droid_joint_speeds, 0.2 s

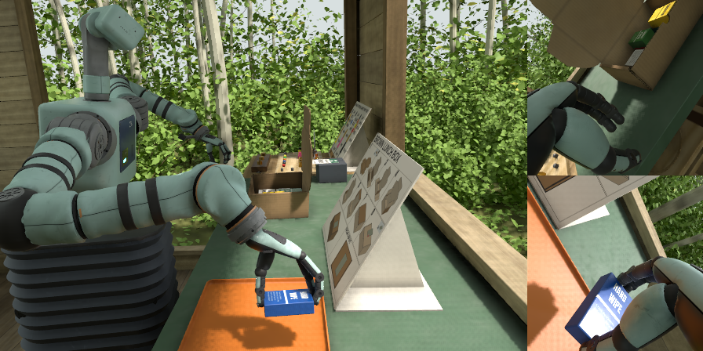R joints -4 76 15 100 80 -72 27, 436 -570 94, -1 -23 -97, 100 -4 0, 70, tips 13 1 105, 18 83 106, 4 83 105. L joints 89 132 -115 127 139 -21 -47, 332 437 113, 16 -7 -99, -89 42 -17, 32, tips 13 -17 105, 17 -62 106, 4 -62 105. Torso joints 248. Base. Camera 363 -1159 434, 8 97 -24, 99 -10 -6

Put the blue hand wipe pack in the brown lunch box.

[0.09, 0.06, -0.21, 0.60, -0.05, -0.07, 0.29, 0.32, 0.000, 0.000, 0.000, 0.000, 0.000, 0.000, 0.000, 0.000, 0.000, -0.01, 0.00, 0.01, 0.00, 0.00, 0.00, 0.01, 0.60, 0.000, 0.000, 0.000, 0.000, 0.000, 0.000, 0.000, 0.000, 0.000, 0.000, 0.000, 0.000, 0.00]
